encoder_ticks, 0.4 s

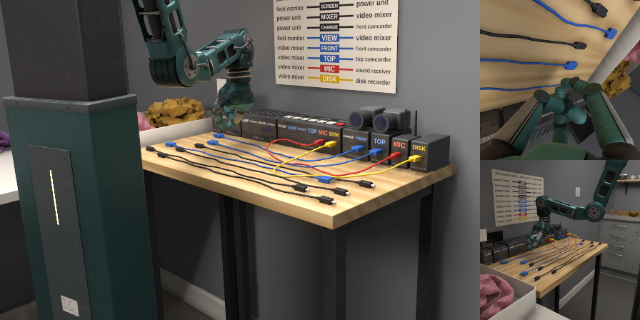R joints -3 10 95 -5 -108 -61, 469 85 62, 26 51 -82, 38 73 57, 16, tips 0 29 104, 9 5 152, -8 5 152. Torso joints 773. Base. Camera -724 -786 355, 79 55 -26, 56 -83 -5
2012,2161,3132,1996,821,1358,16,0,29,104,9,5,152,-8,5,152,773,0,0,2048

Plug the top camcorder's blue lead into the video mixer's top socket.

1948,2199,3024,1997,895,1301,16,0,29,105,9,5,152,-9,5,152,773,0,0,2048
